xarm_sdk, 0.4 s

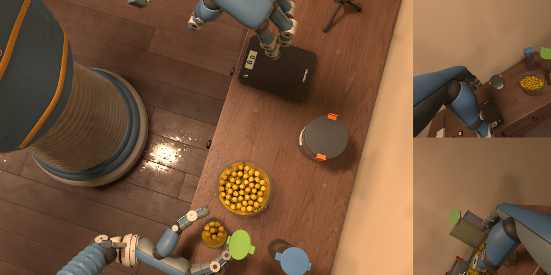R 735 -230 113, 57 82 1, 82 -57 0, 88, tips 27 18 198, 37 131 200, 7 132 200, -22 133 194. L 643 193 397, 0 0 -100, -100 0 0, 154, tips 26 17 196, 37 -167 198, 7 -168 200, -22 -169 194. Camera 700 -148 1159, -6 15 -99, 95 31 -1
right.set_servo_cartesian([734.8, -230.0, 113.4, -21.3, -89.3, -103.6])
right.set_gripper_position(487)
right.move_thumb(26.8, 17.8, 198.2)
right.move_index(36.8, 131.4, 199.9)
right.move_middle(6.8, 132.0, 199.7)
right.move_ring(-21.8, 132.7, 193.7)
left.set_servo_cartesian([643.3, 193.2, 397.4, 179.9, 0.1, -90.0])
left.set_gripper_position(850)
left.move_thumb(26.4, 17.3, 196.4)
left.move_index(37.1, -167.1, 198.5)
left.move_middle(7.1, -167.7, 199.6)
left.move_ring(-22.1, -168.5, 193.7)

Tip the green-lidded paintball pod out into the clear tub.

right.set_servo_cartesian([734.9, -230.2, 113.5, -28.5, -89.5, -96.4])
right.set_gripper_position(433)
right.move_thumb(26.8, 22.7, 198.2)
right.move_index(36.8, 126.5, 199.9)
right.move_middle(6.9, 127.1, 199.7)
right.move_ring(-21.8, 127.7, 193.7)
left.set_servo_cartesian([643.3, 193.0, 397.5, 179.9, 0.1, -90.0])
